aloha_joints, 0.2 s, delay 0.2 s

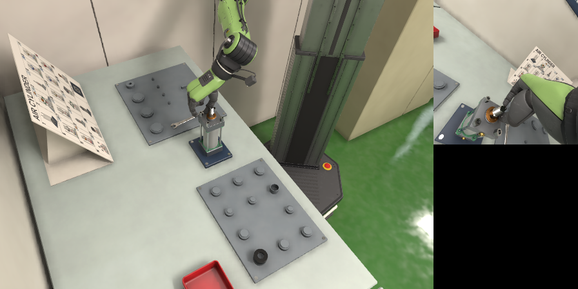R joints -13 39 109 -86 71, 370 -436 160, -9 -6 -99, 49 -87 1, 7, tips 15 31 124, 15 63 126, 7 43 69, -10 41 62. Torso joints 946. Base. Camera 1085 -334 881, -64 -5 -77, -11 99 3
[-0.221, 0.673, 1.906, -1.501, 1.234, 0.07, 0.015, 0.031, 0.124, 0.015, 0.063, 0.126, 0.007, 0.043, 0.069, -0.010, 0.041, 0.062, 0.946, 0.000, 0.000, 0.000]

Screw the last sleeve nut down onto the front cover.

[-0.239, 0.684, 1.918, -1.458, 1.144, 0.08, 0.015, 0.030, 0.124, 0.015, 0.063, 0.126, 0.007, 0.043, 0.074, -0.010, 0.040, 0.066, 0.946, 0.000, 0.000, 0.000]
